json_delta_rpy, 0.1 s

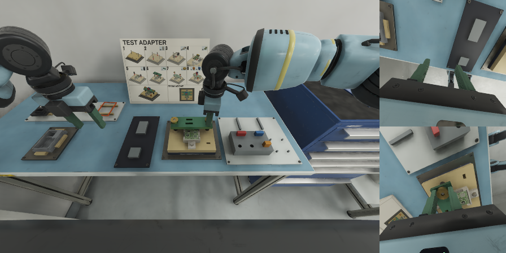R 524 -73 952, 0 0 -100, -99 16 0, 27. L 455 314 1002, 0 0 -100, 1 -100 0, 62. Base. Head 0 50. Camera 193 0 1303, 64 0 -77, 0 -100 0

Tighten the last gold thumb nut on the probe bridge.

{"right": {"grip": 0.00}}
